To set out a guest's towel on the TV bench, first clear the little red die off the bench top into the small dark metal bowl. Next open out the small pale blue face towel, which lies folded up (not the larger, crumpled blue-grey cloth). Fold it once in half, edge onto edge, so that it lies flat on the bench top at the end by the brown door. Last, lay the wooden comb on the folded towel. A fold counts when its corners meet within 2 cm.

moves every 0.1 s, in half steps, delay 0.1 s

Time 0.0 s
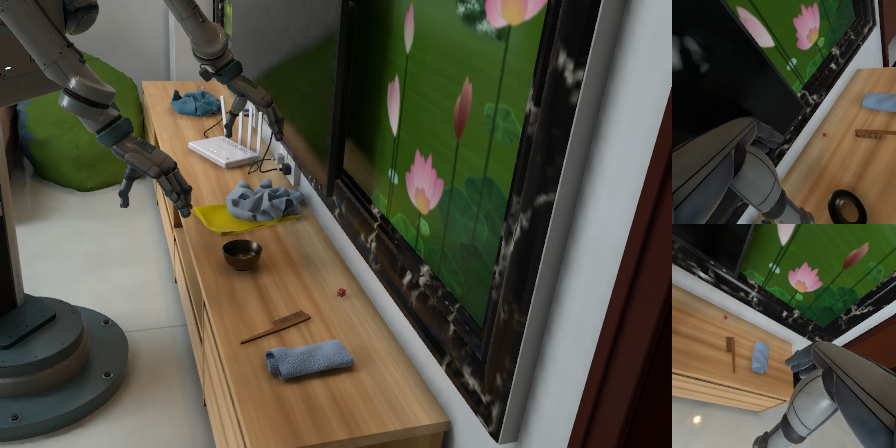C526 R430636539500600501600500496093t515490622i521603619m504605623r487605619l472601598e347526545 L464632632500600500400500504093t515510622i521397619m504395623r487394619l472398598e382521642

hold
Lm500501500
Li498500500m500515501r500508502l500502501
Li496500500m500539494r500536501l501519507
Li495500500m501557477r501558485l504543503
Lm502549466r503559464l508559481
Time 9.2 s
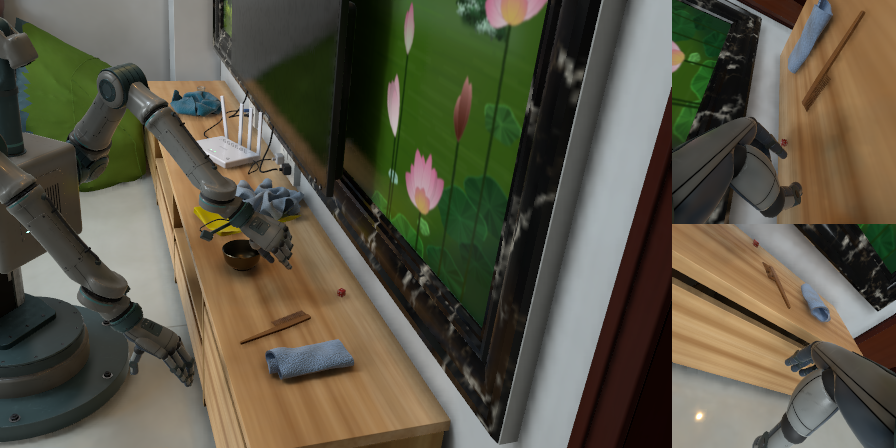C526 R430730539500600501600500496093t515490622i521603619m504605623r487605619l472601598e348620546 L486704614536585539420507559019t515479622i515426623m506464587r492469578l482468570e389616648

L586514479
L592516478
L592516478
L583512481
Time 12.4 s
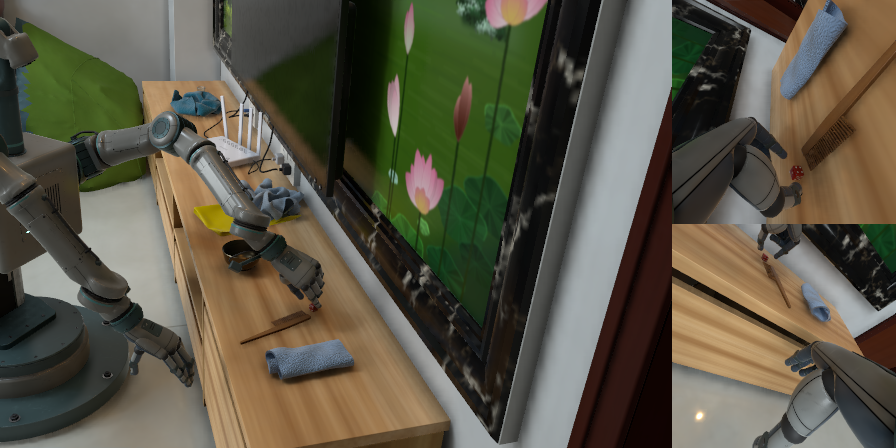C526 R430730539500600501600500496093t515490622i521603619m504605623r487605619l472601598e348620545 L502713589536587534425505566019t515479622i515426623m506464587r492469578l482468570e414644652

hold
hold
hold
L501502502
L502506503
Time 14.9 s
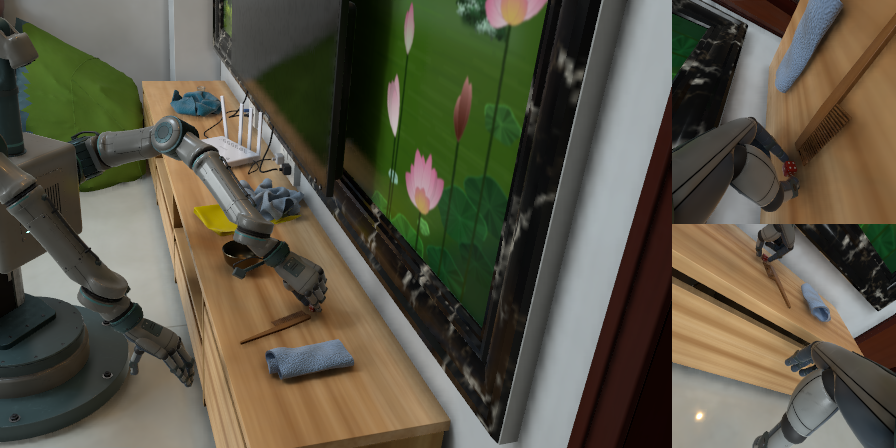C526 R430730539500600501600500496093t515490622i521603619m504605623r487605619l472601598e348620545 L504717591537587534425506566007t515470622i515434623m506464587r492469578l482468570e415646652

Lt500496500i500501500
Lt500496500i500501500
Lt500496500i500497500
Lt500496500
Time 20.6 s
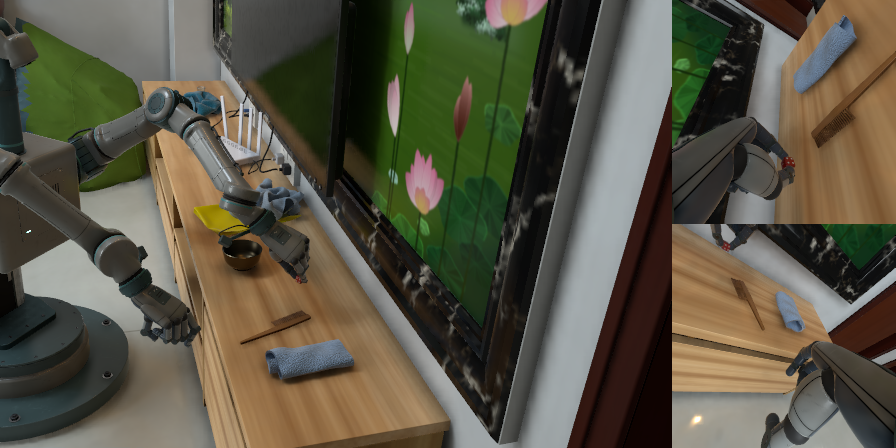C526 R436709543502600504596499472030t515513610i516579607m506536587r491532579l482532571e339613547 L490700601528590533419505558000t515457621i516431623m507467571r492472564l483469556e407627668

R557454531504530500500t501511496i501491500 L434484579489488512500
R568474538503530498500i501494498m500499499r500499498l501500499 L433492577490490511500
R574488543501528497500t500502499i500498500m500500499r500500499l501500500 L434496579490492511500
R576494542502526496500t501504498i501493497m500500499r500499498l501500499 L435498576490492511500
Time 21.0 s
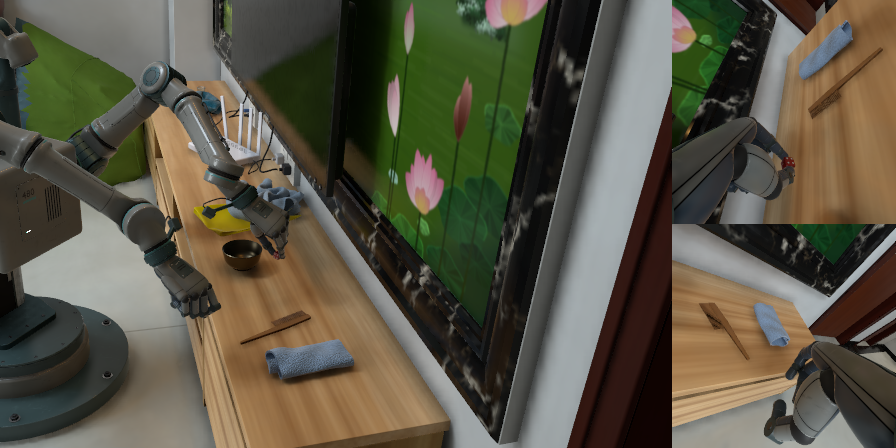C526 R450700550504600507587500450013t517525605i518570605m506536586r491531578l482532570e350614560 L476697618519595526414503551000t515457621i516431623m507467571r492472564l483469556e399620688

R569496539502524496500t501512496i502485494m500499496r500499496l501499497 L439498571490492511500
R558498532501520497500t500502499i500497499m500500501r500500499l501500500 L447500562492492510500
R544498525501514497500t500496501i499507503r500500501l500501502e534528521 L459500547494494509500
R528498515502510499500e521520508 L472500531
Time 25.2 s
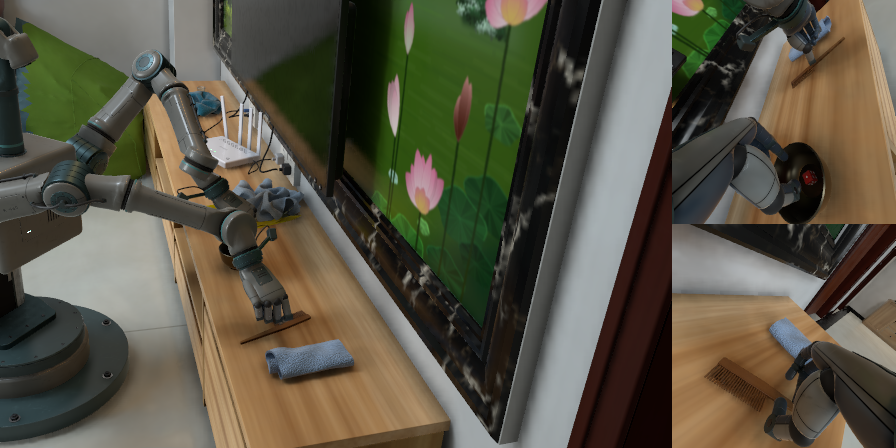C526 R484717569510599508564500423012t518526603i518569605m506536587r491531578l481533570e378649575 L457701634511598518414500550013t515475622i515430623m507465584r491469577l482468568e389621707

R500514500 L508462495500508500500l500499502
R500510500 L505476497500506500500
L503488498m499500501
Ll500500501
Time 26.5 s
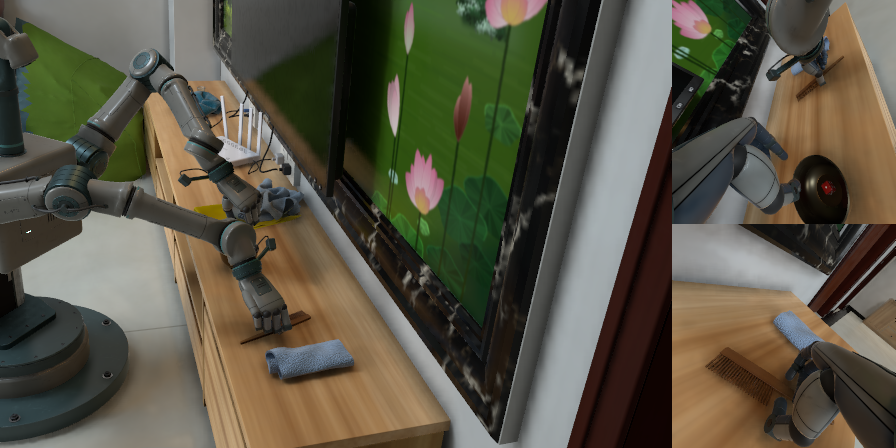C526 R484722569510599508564500423012t518526603i518569605m506536587r491531578l481533570e379652574 L459693633512598518417500555014t515475622i515429623m506464587r491469578l482468570e388621708

R500512500
R498498501
Rt500500501i499501501
R500500500
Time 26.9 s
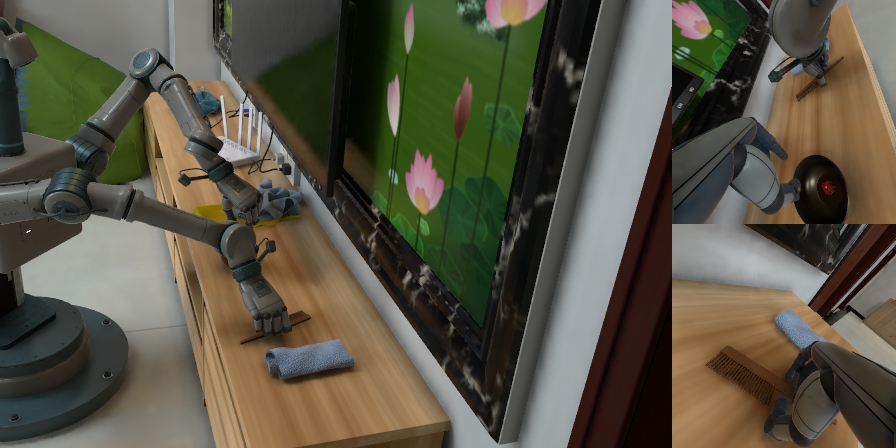C526 R484723569510599508564500423012t518526603i518569605m506536587r491531578l481533570e379652574 L459693633512598518417500555014t515475622i515429623m506464587r491469578l482468570e388621708

hold
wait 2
Rt500505500i501495500
hold
R500502500i501495500
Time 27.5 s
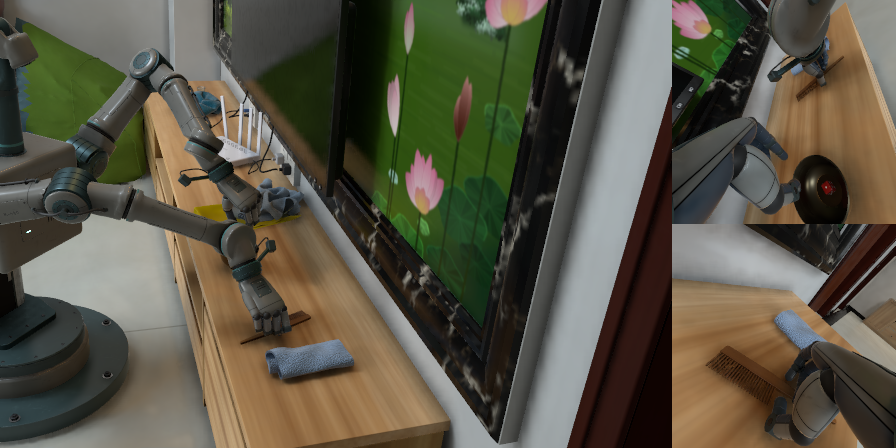C526 R484723569510599508564500423007t518529604i518566605m506536587r491531578l481533570e379652574 L459693633512598518417500555014t515475622i515429623m506464587r491469578l482468570e388620708

Rt500502500i500495499
Ri500495499
R500504500t500502500i501495499
Rt500503500i501495499
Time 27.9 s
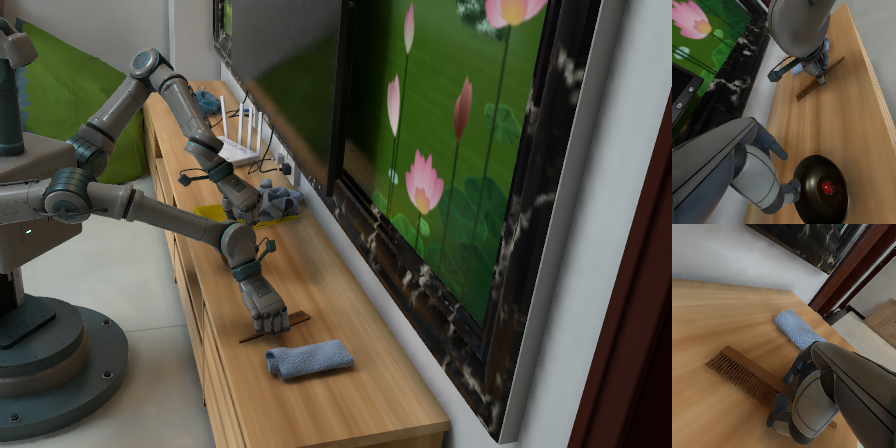C526 R484723569510599508564500423001t518532604i519560604m506536587r491531578l481533570e379652574 L459693633512598518417500555014t515475622i515429623m506464587r491469578l482468570e388620708

R502502499t500504500i501495499
Rt500500499i500499499
Rt500503498i500497498m500500498r500500497l501499499
Rm500498496r500499496l502499496
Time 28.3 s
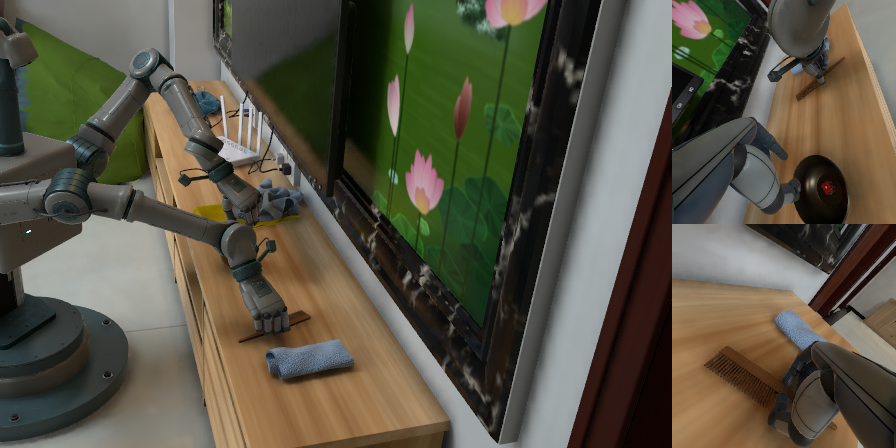C526 R484723569510599508564500423000t518533604i519558604m506536586r491531578l481532570e379652574 L459693633512598518417500555014t515475622i515429623m506464587r491469578l482468570e388620708

R500502500t501504499i501496498m500498496r500499496
Rm500498496r500499496l502499496
Rt500504498i501495498m500498496r500499496l501499496
Rm500499496r500499496l501499496
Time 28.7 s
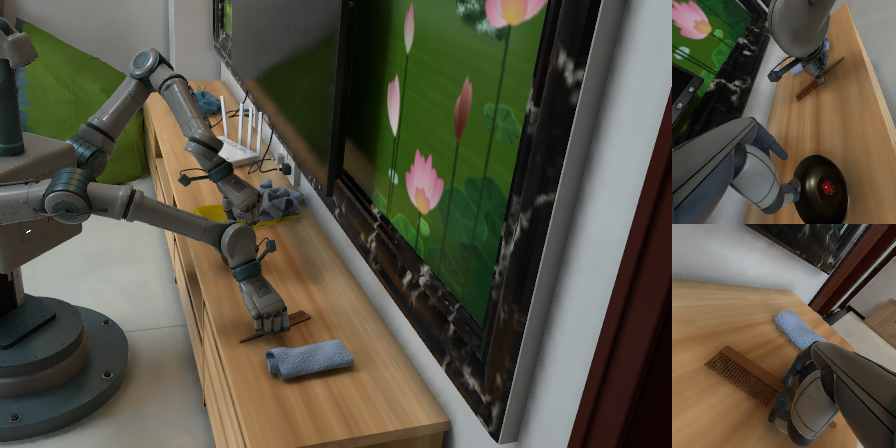C526 R484723569510599508564500423000t518534604i519558603m506533581r491530573l483531564e379652574 L459693633512598518417500555014t515475622i515429623m506464587r491469578l482468570e388620708

Rt499502498i500496499m500499496r500499496l501500497 Lt500501500i500498500
Rt499503497m500499497r500499496 Lt500508502i501490501m500494511
Ri501496498m500499496r500499496l501501498 Lt500520502i502479499m499480526
Rt500504496r500499496l501500498 Lt500527501i504474497m498451534
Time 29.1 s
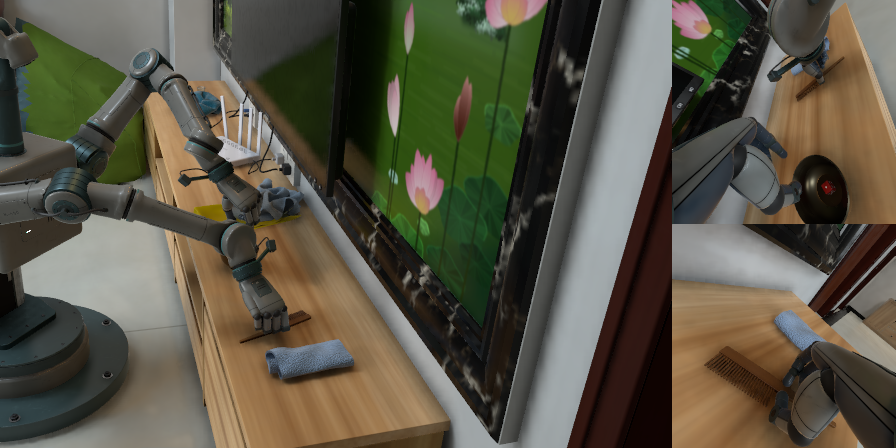C526 R484723569510599508564500423000t518535605i519557603m507532576r492529569l483531561e379652574 L459693633512598518417500555032t515484624i516418623m505457600r491469578l482468570e388620708

Rm500500497r500500496l500500498 Lt500525499i506478496m501445524
Rm500500497r500500496l500500498 Lt500516498i506487497m502455509
Lm502476499
Rm500500497r500500497 Lm501490499
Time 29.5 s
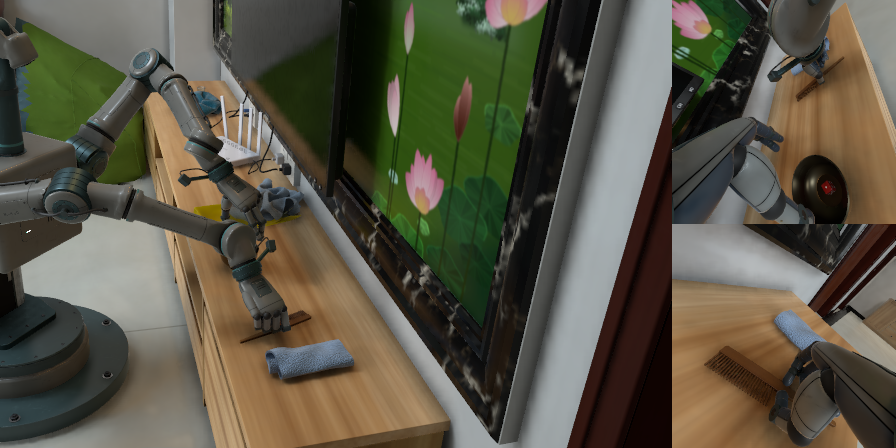C526 R484723569510599508564500423000t518535604i520558603m507532573r492528566l483531557e379652574 L459693633512598518417500555093t515509623i523397619m506398624r491469578l482468570e388620708

hold
R500500500 Lt500489500i501511503m500512500
R500492500 Lm500512500
R500484500 Lt500490500i500510503m500510500
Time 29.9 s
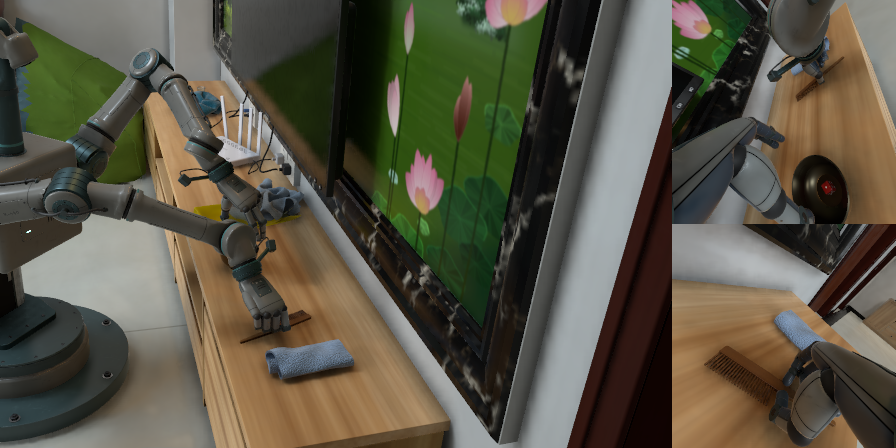C526 R484722569510599508564500423000t518536604i520558604m507532571r492528565l483531557e379652574 L459693633512598518417500555081t515501622i524405622m507405623r491469578l482468570e388621708

R500474500 Lt500490500i500510502m500511500
R500460500 Lt500489500i500517501m500511500
R500436500t499501498m500500499r500501498l501500500 Lt500491499i500512500m500511499
R501424483497496499500 Lt500493500i500508500m500511500
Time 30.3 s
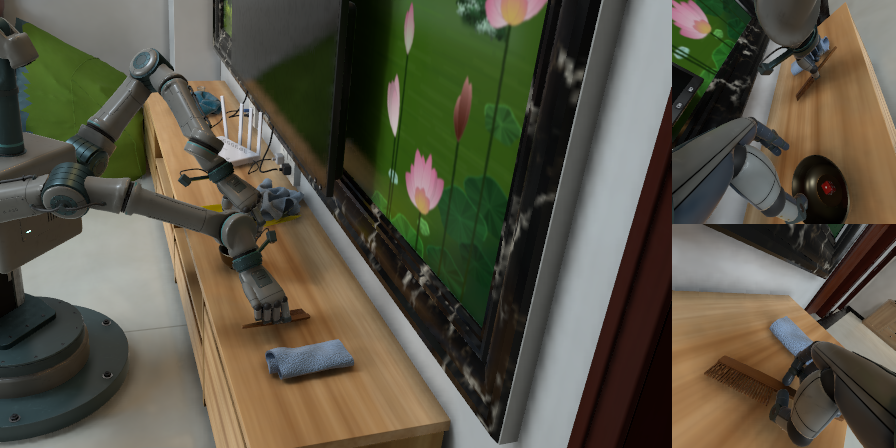C526 R484713569510599508564500423000t518536603i519559604m507532570r492528565l483531557e378647574 L459693633512598518417500555055t515489622i524421623m506418623r491469578l482468570e388620708

R499430453493492497500t499499499i500496498m500500501r500501499l501500501 Lt500495500i500501500m500505500
R499452427491490496500m500501503r499501500l501500503 L504500488498502497500t500494500i500504500m500505500
R499476408490486495500m500501504r499500501l500500504 L513500468493508493500t500498500m500501500
R500496398487484494500t500502499i501496498m500501504r499500502e483488442 L527502445488514489500t500499499i499505499m500505499r500500498l501500500
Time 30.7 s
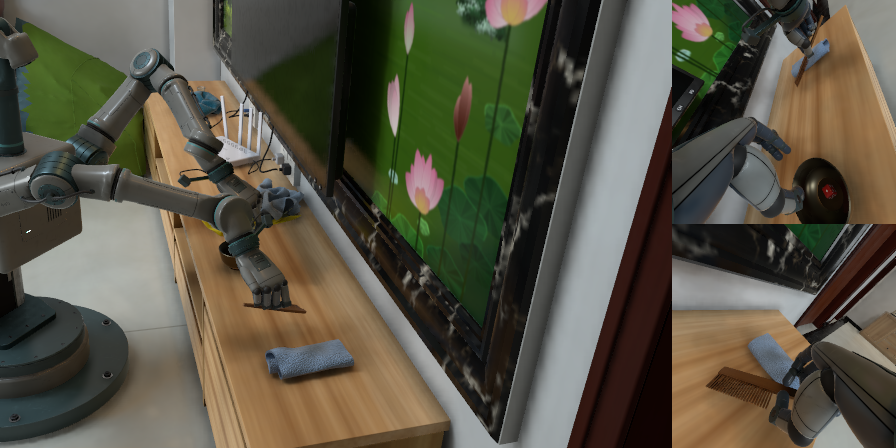C526 R484702554512599502569493428000t518535603i519558604m507533573r492529566l483531558e374641567 L460693629515598515418504558043t515483622i524425623m506425623r491469578l482468570e389621707

R499500397486484492500 L538504425483520485500t500499500i500501500m500501500r500499500l501500501
R499500397487484491500t500504498i501495498m500500501r500500499 L542504412481522481500t500497500
R497498398487484491500i501495497m500500499r500500497l501500500 L544504411478522480500t500498500m500501500l500500501
R498498400486484492500t500504497i501494497m500499497l501500499 L544504411477524479500t500492499i500504500m500504499r500501497l500500499
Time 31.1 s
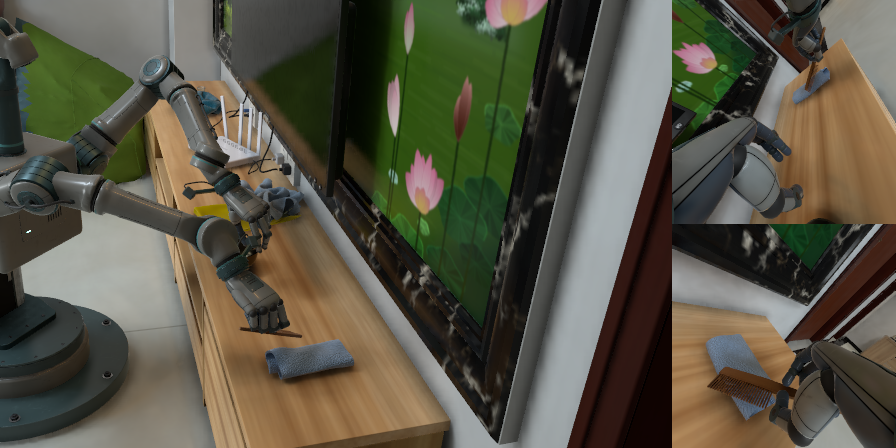C526 R484701531518598494577482439000t518536604i519558604m507533575r492529567l483531559e370640555 L469694611528596499430521568040t515481622i524426623m506426623r491468579l482468570e398624700

R498498400486484492500t500504497i501493496m500499496r500500496 L545506410477524479500t500498500i500499500m500499500r500501499l500500501
R500500410489486493500l501500499 L544506411477524479500i500499500m500498500l500500501
R500500425490488495500 L544506411477524479500i500498500e560576479
R499498442491490494500m500500499 L548512411480520484500e558576464
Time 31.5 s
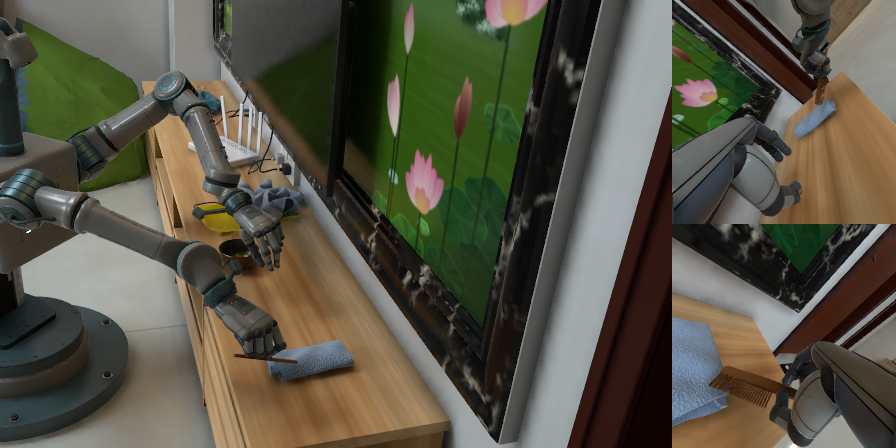C526 R483701511524596486582473450000t518536604i519558604m507532571r492529565l483531557e368644545 L478695590540589478448542575037t515478622i524426623m506426623r491469578l481468570e410635692

R500500462495494496500 L551516412487514494500e544552435
R499500479 L550518407489512502500
R499502491499500498500 L550524407492512505500
L546524412492510505500
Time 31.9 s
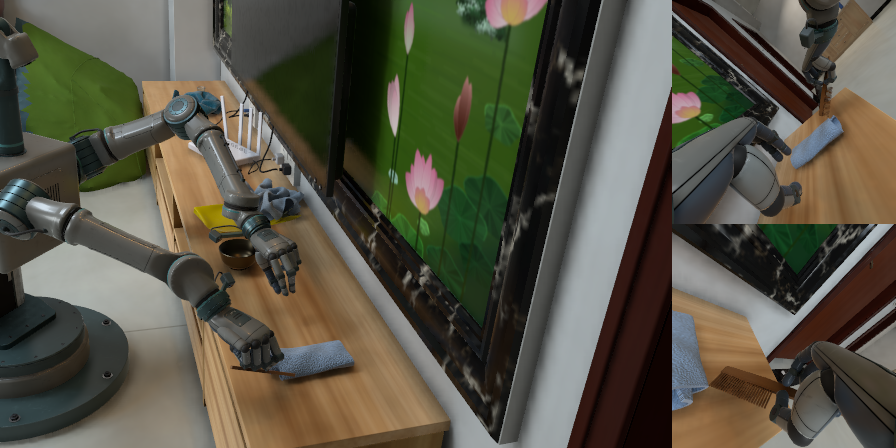C526 R483701505526595485583470453000t518536604i519558604m507532570r492529565l483530557e367646543 L489700569536587467456547576038t515479622i524426623m506426623r491469578l481468570e416641672

L539516423492508503500
L533512439494506501500
L523506457496504500500
L513502475
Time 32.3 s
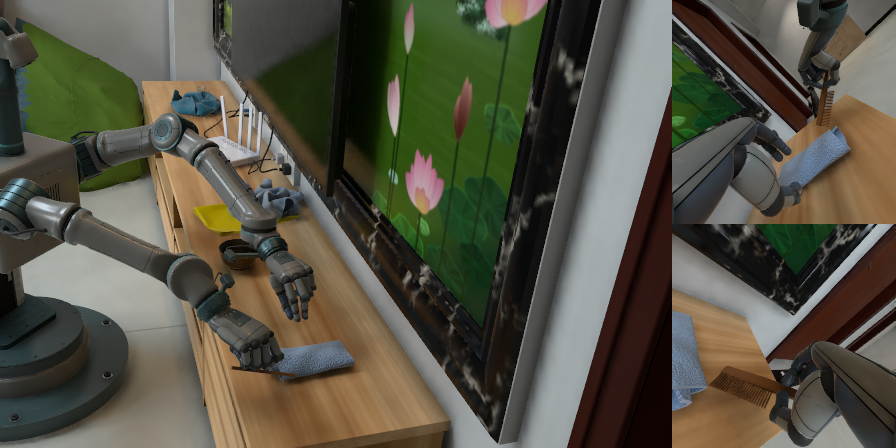C526 R483701505526595485583469453000t518536604i519558604m507532570r492529565l483530557e367646543 L496703556532587462458549577038t515479622i524426623m506426623r491469578l481468570e414646650

L505500490497500499500
L503498498
hold
hold
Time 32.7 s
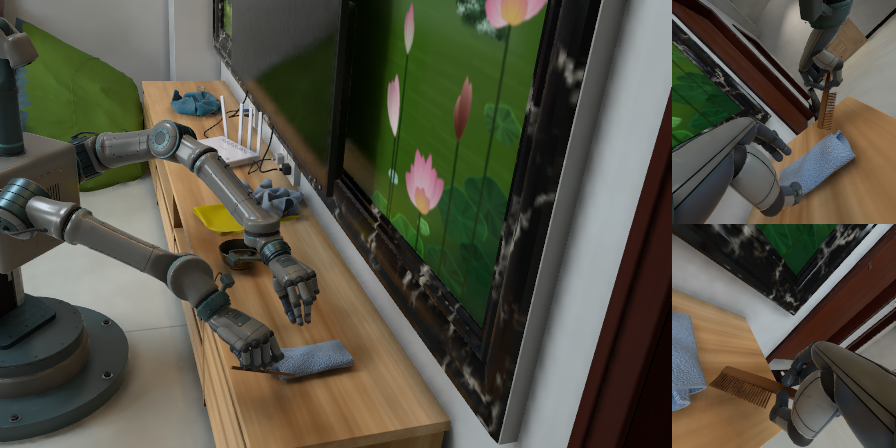C526 R483701506527595485583469453000t518536604i519558604m507532570r492529565l483530557e367646543 L496702555532586461459550576038t515479622i524426623m506426623r491469578l481468570e414647649

L503522489503500498500t500502500i500498500m500499500
L505542478506500499500
L506544475m500499500
L505534478503498501500
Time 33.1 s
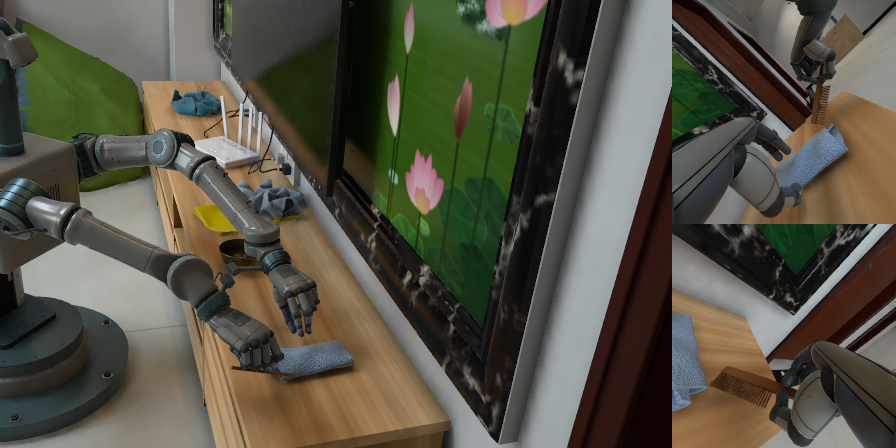C526 R483701505526595485583469453000t518536604i519558604m507532570r492529565l483530557e367646543 L497709551533587464459548578041t515480622i524424623m507425623r491469578l481468570e413653643

L507526481
L506518482502500499500
L504508491
hold
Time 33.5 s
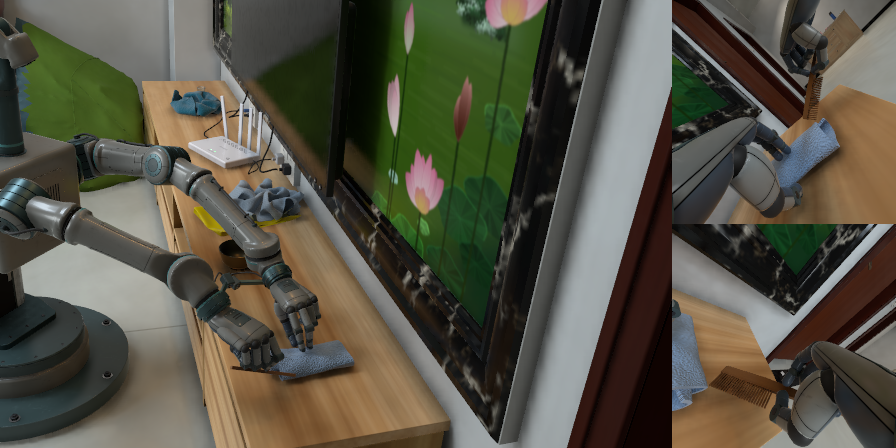C526 R483701506526595485583469453000t518536604i519558604m507532570r492529565l483530557e367646543 L498713548533588465458547578041t515480622i524424623m507425623r491469578l481468570e412659638

hold
hold
L500502500t500494500i500506500m500505500
hold
L502502499t500495500i500507500m500504500
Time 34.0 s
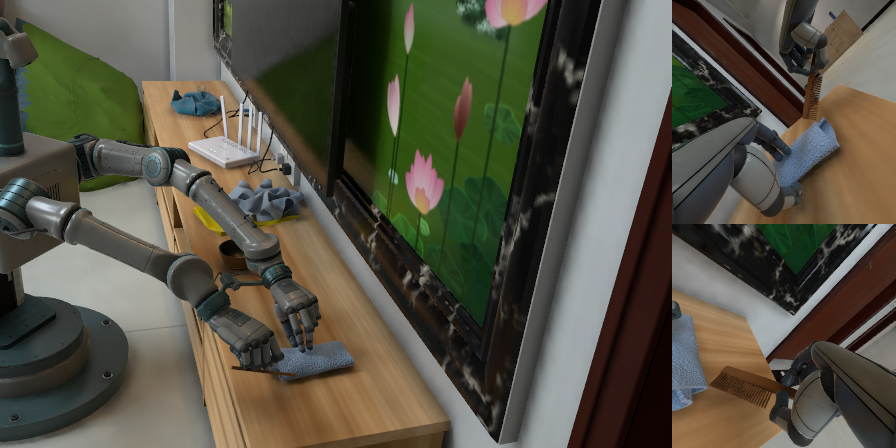C526 R483701506527595485583469453000t518536604i519558604m507532570r492529565l483530557e367646543 L498714548533588465458547578033t515476622i524429623m506428623r491469578l481468570e412659638

L502502499t500496500i500507500m500504500
L499504498t500496500i500507500m500504500
L502502499t500496500i500507499m500504500
L502502499t500495500i500506499m500504500
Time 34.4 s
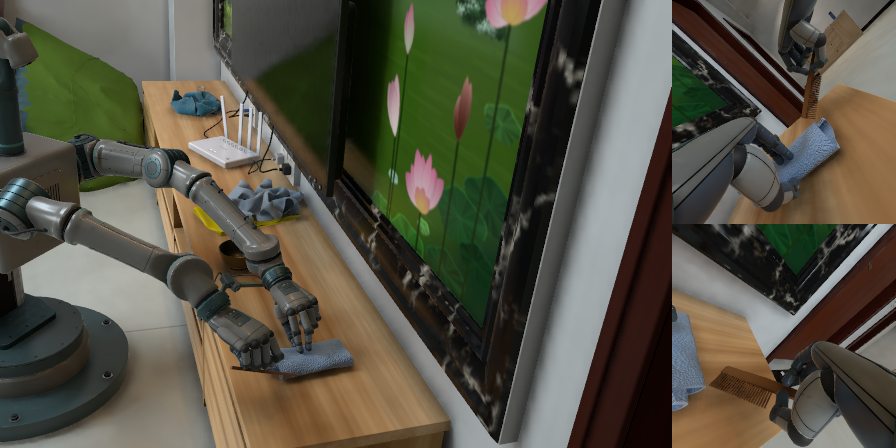C526 R483701506527595485583469453000t518536604i519558604m507532570r492529565l483530557e367646543 L498714547533588465458547578022t515472622i524437623m506433623r491469578l481468570e412660638

Lt500495500m500504500
L500502500t500495500m500504500
L500504500t500495500i500504499m500504500
Lt500495500i500505499m500505500
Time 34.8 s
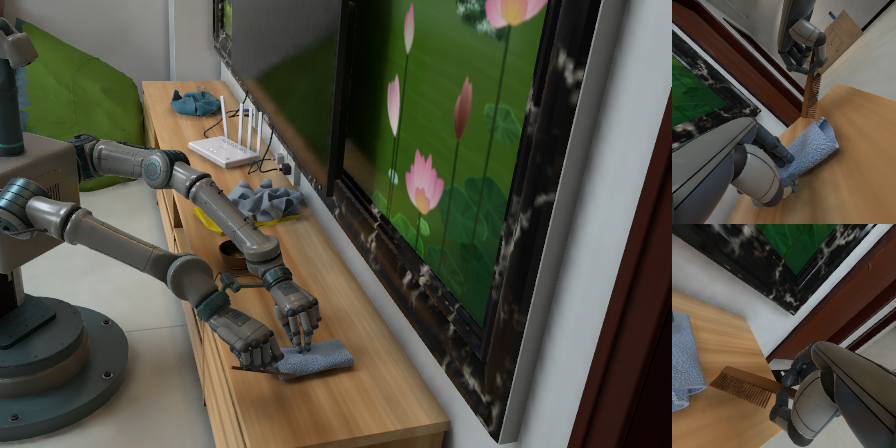C526 R483701506527595485583469453000t518536604i519558604m507532570r492529565l483530557e367646543 L498715547533588465458547578011t515466622i524442622m506438623r491469578l481468570e412660637

L502502499t500495500m500505500
Lt500495500i500504499m500505500
Lt500495499i500505498m500505500
Lt500494499i499506498m500505500
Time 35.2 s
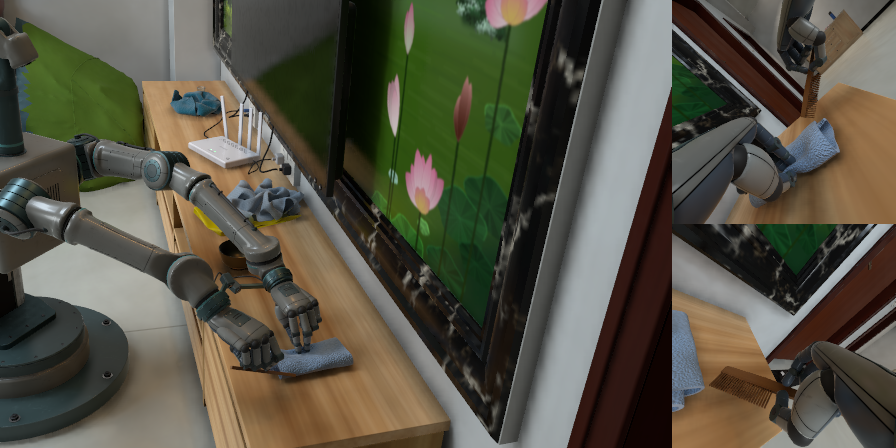C526 R483701506527595485583469453000t518536604i519558604m507532570r492529565l483530557e367646543 L499715547533588465458547578003t514462623i525446621m507443623r491469578l481468570e412661637

L500502500t501494499m500506499
Lt501498499m500507499
Lm499508499
Lt501492498i499502500m499505498
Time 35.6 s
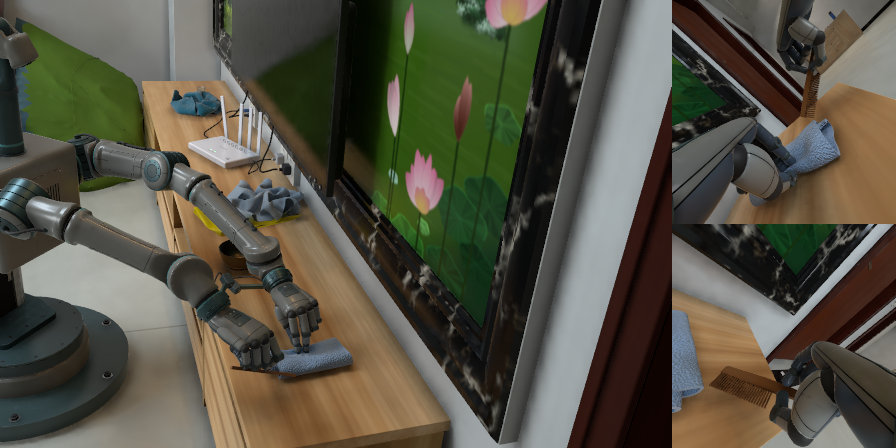C526 R483701506527595485583469453000t518536604i519558604m507532570r492529565l483530557e367646543 L499715547533588465458547578003t514464623i524448620m507446625r491469578l481468570e412661637

Lt502484495i498504499m499507496r500501497l501500498
Lt503477491i497508497m499510494r500501496l502501496
Lt503477490i497510496m498512493r500501496
Lr500501496l502500496
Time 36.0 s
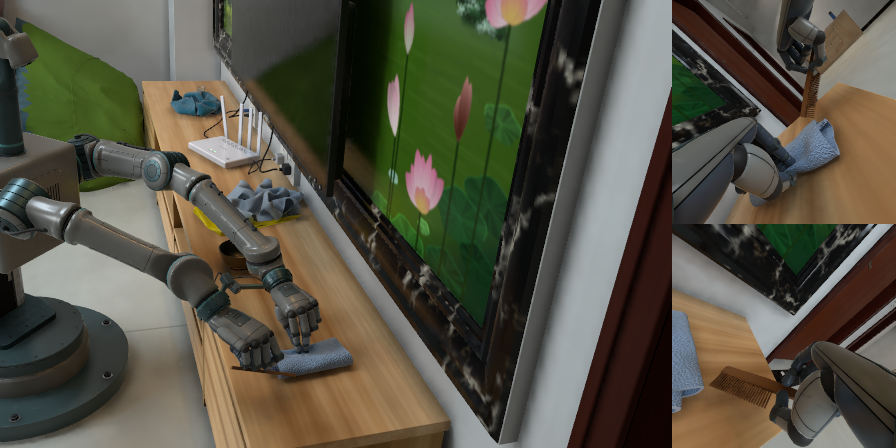C526 R483701506527595485583469453000t518536604i519558604m507532570r492529565l483530557e367646543 L499715547533588465458547578001t514462623i523447621m506446624r491470575l483469567e412661637

Lr500501496l502500496
Lm501512494r500501496l501500496
L500496500r500501496l501501496
L498482504r500501496l500501496
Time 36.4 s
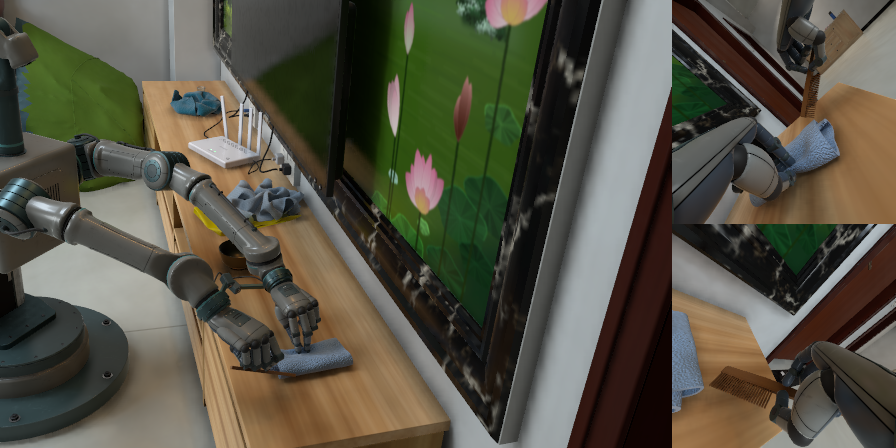C526 R483701506527595485583469453000t518536604i519558604m507532570r492529565l483530557e367646543 L499715547533588465458547578001t514462623i523447621m507445624r492471571l484469562e412661637

L496468505501500502500r500501496l500500497
L494458509505500504500r500501496
L489458512508500505500r500500496l500499498
L490464514507500503500
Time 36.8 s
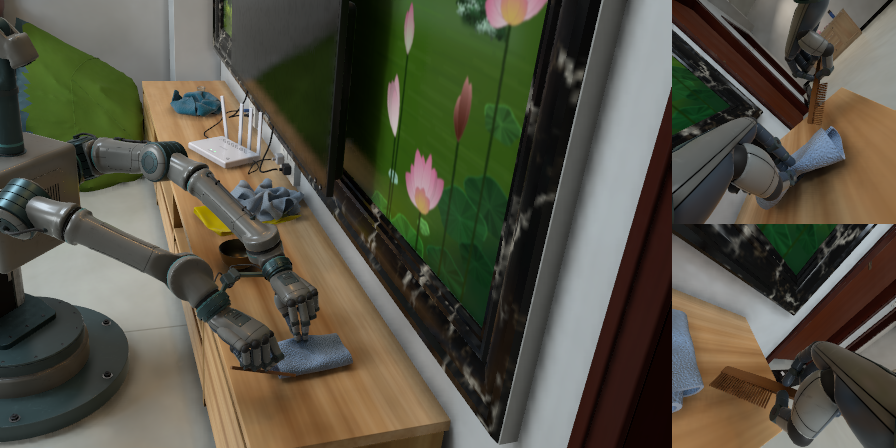C526 R483701506527595485583469453000t518536604i519558604m507532570r492529565l483530557e367646543 L497707549531589468457544579001t515462623i523447621m507445624r492472567l483469558e410652637

L491472513507500503500r500500497
L495484508r500500497
hold
Lr500499498
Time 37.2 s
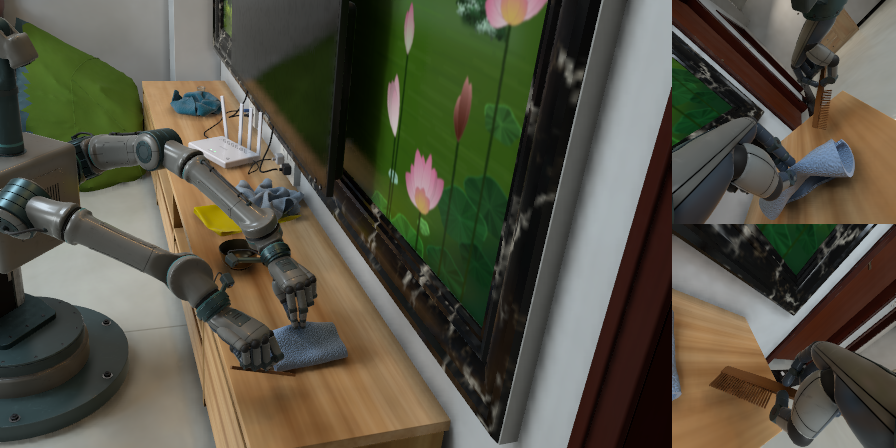C526 R483701506527595485583469453000t518536604i519558604m507532570r492529565l483530557e367646543 L496703551530591470456541580001t515462623i523447621m507445624r492472565l483469556e408648637

Lr500499498
L498500504
L490496518504500502500
L481492533507502503500
L472488546509502504500
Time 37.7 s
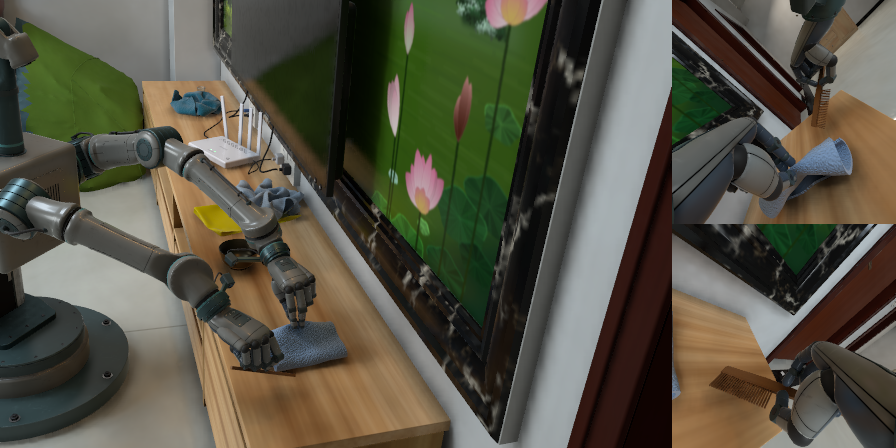C526 R483701506527595485583469453000t518536604i519558604m507532570r492529565l483530557e367646543 L495702554530591472456539581001t515462623i523447621m507445624r492471564l483469556e407643640

L469490552510502505500
L467488553510502505500
L467490556513502506500e471446518
L469492557513502506500e467452511
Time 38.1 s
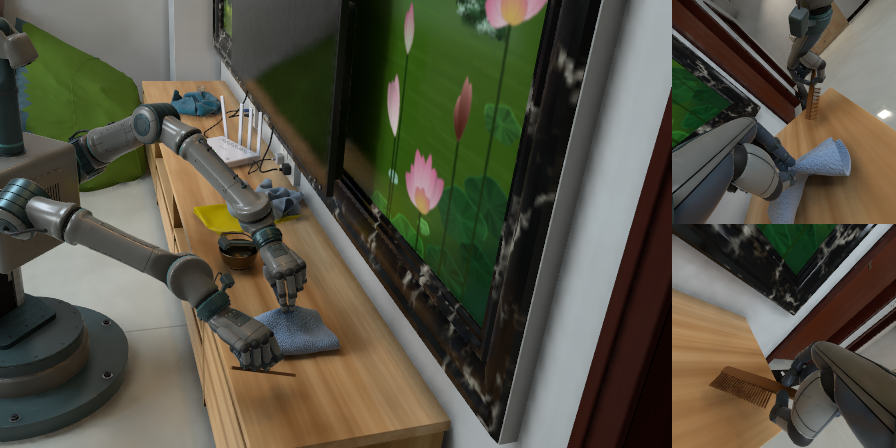C526 R483701506527595485583469453000t518536604i519558604m507532570r492529565l483530557e367646543 L488700566526594478456532584001t515462623i523447621m507445624r492471564l483469556e403630647

L471494556513500506500e468458513
L469494557513500506500e469462515
L469494557513500509500e470464512
L471498559513500509500e470468509
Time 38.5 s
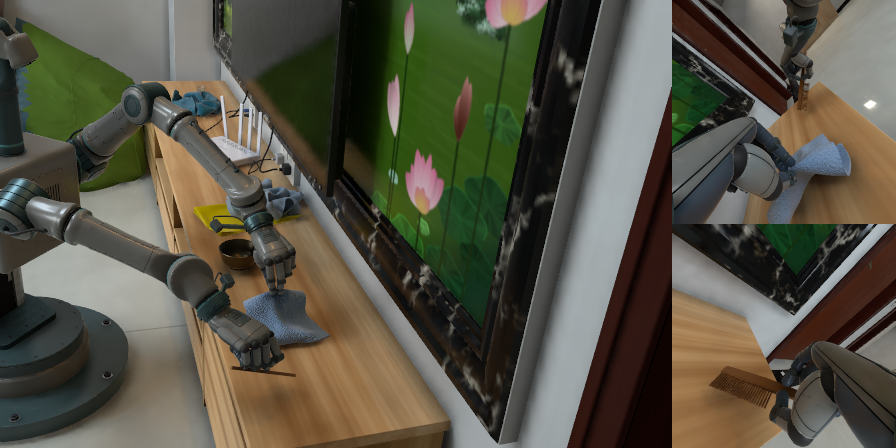C526 R483701506527595485583469453000t518536604i519558604m507532570r492529565l483530557e367646543 L481699579523597487455522587001t515462623i523447621m507446624r492471564l483469556e397621650

L472498557514500508500
Rt499505496i501494497l501500500 L473498555513502506500
L472498550511502507500
L479498539509500506500
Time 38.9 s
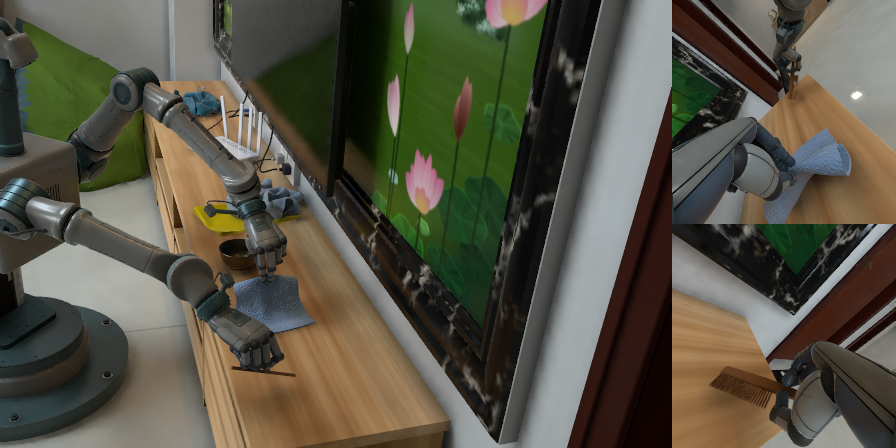C526 R483701506527595485583469453000t518536604i519558605m507532570r492529565l483530557e367646543 L475698591518598496455512588001t515462623i523447620m507446624r492471564l483469556e390615653

L488498526507500503500
L492500514504500502500
hold
hold
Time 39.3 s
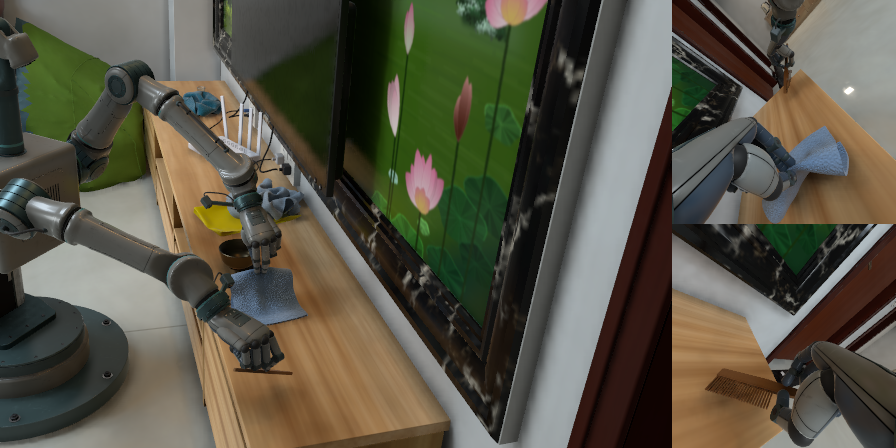C526 R483701506527595485583469453000t517536604i519558605m507532570r492529564l483530557e367646543 L472698597515599499454508589001t515462623i523447620m507446624r492471564l483469556e388614654

hold
hold
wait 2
L494484513503500501500
L486468527
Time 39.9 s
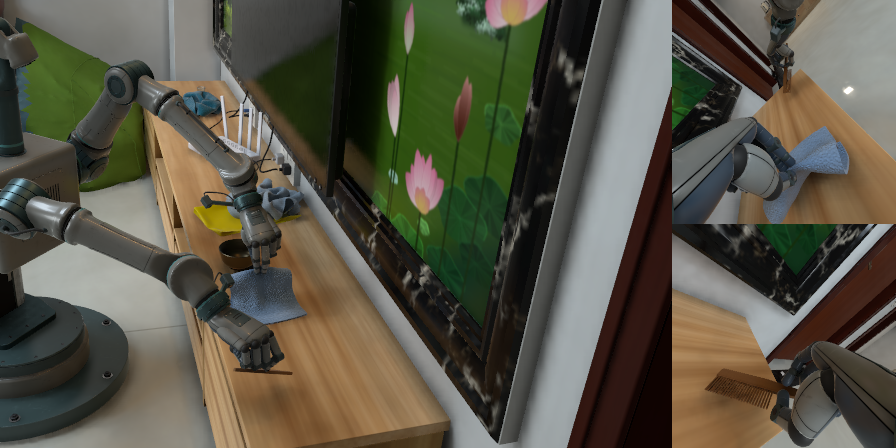C526 R483701506526595485583469453000t517536604i519558605m507532570r492529564l483530557e367646543 L472697598515599500454507589001t515462623i523447620m507446624r492471564l483469556e387613654

L480458536504500502500
L481458540506500501500
L481462540506500501500
L481466538505500504500
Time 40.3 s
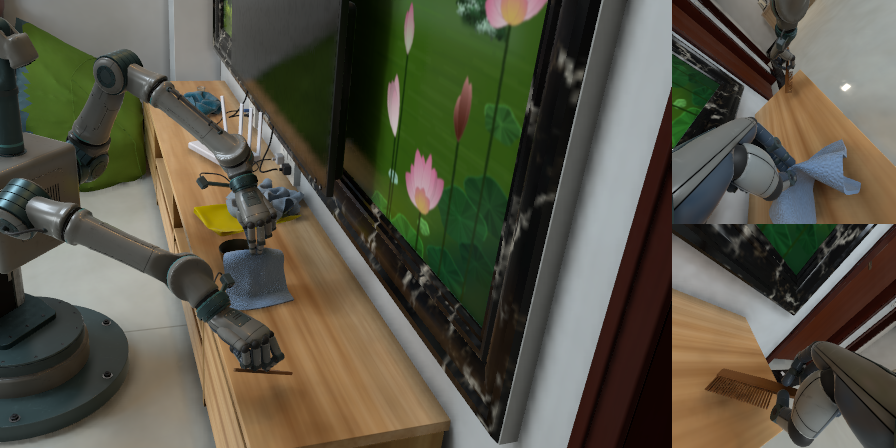C526 R483701506527595485583469453000t517536604i519558605m507532570r492529564l483530557e367646543 L467688607515599503454504589001t515462623i523447620m507446624r492471564l483469556e380608658

L485472533505500504500e472488501
L489478521507500503500
Rt501503497i501493496 L503490493
L518500468
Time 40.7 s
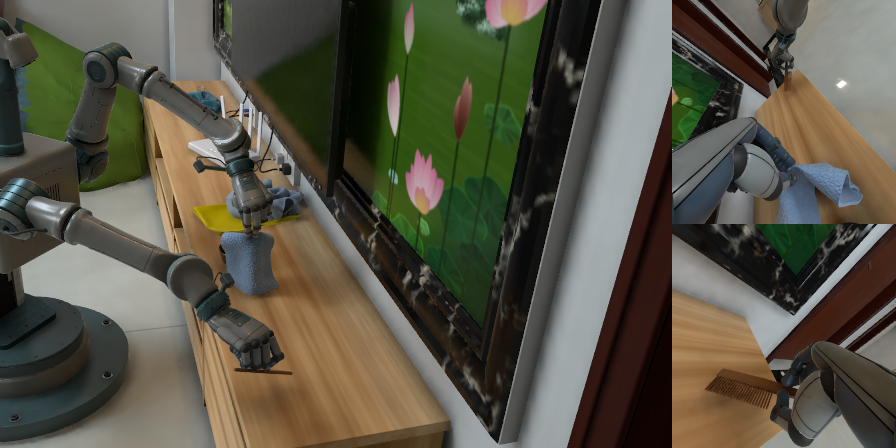C526 R483701506527595485583469453000t518536604i519558605m507532570r492529564l483530557e367646543 L466683610513599507454500589001t515462623i523447620m507446624r492471564l483469556e376607657

L522510456
L522514453
L524522455
L525528456
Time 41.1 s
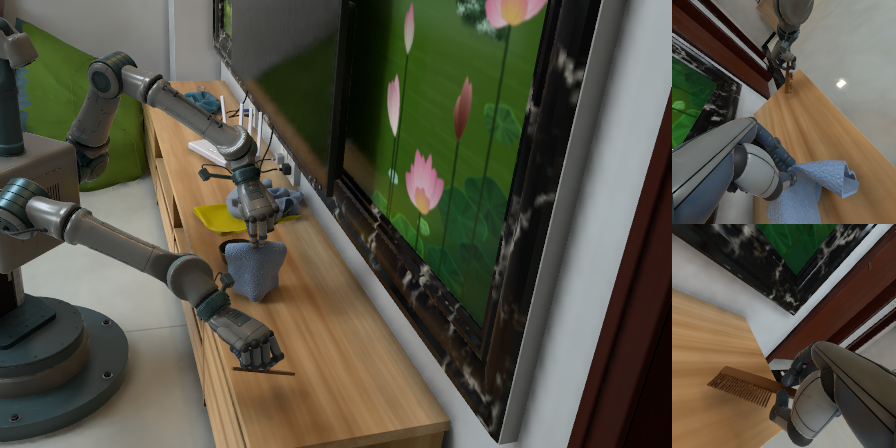C526 R483701506527595485583469453000t518536604i519558605m507532570r492529564l483530557e367646543 L471687600512599507454499589001t515462623i523447620m507446624r492471564l483469556e382611650

L525532456
L522534456
L521538458
L521540461
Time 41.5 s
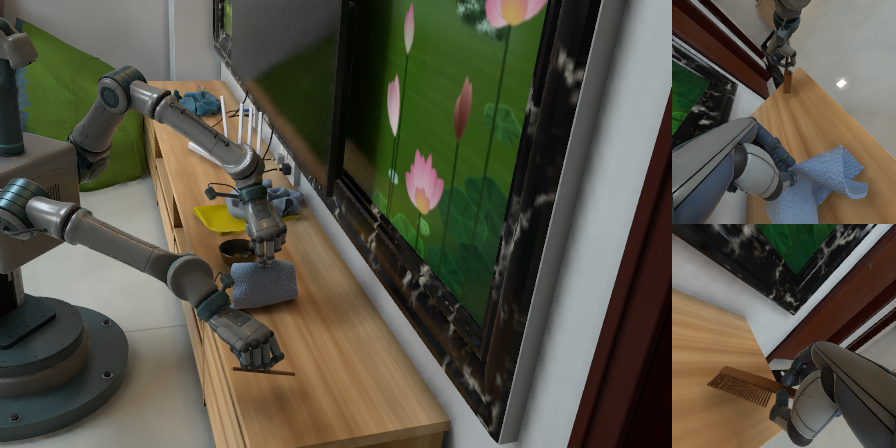C526 R483701506527595484583469453000t518536604i519558605m507532570r492529564l483530557e367646543 L476694591512599508454499589001t515462623i523447620m507446624r492471564l483469556e388618644

L519542462
L520544464
L519544467
L517542471
